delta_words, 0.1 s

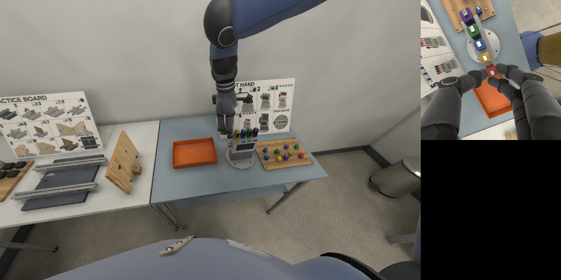R 75 407 411, 15 99 -7, -32 -2 -95, 5, tips 0 -17 176, 15 18 178, -15 4 175. Base. Camera 613, 0 75 66, 100 0 0

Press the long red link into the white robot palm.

R down 21 near 1 tipaway 0 close 5t500508497i500490497m500500500 B500500500
